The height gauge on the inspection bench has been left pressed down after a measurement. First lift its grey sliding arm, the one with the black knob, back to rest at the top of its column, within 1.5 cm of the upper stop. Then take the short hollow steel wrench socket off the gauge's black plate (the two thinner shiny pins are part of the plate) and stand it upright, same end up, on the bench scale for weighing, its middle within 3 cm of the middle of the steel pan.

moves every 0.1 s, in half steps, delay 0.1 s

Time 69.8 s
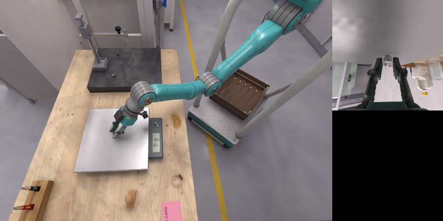C560 R452657311441573465551500414024

R503504501
R503500501
hold
hold
R503500501500500500533
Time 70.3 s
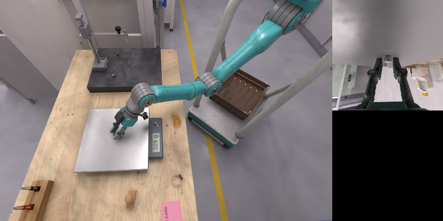C560 R452658312441573465551500414024

hold
hold
hold
hold
hold
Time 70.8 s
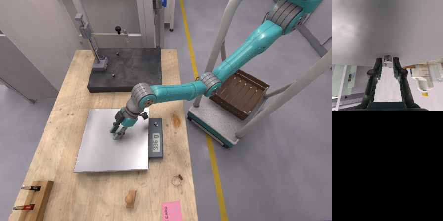C560 R452659312441573465551500414037

hold
hold
R506488504
R514474507
R522458513
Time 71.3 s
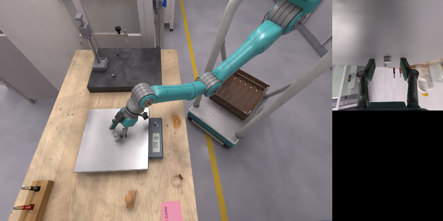C560 R453657312441573465551500414057

R532444520
R537432524
R542424524
R542426524
R536438520
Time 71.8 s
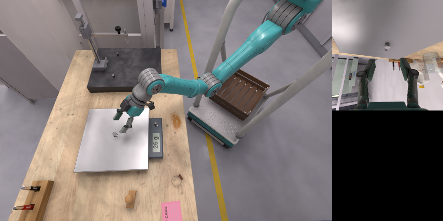C560 R462640317441573465551500414057

R523458515
R511480506
hold
hold
hold
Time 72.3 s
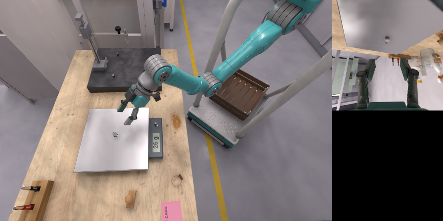C560 R466634320441573465551500414057

hold
hold
hold
hold
hold
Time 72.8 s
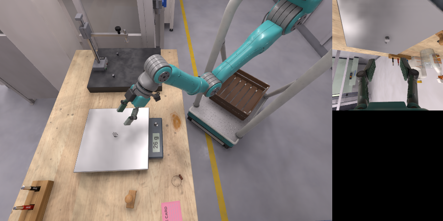C560 R466634320441573465551500414057

hold
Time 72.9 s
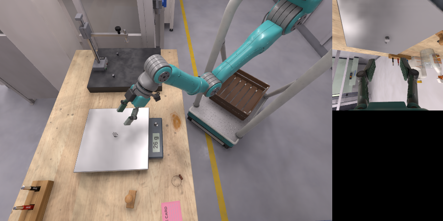C560 R466634320441573465551500414057

hold
hold
hold
hold
hold
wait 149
done
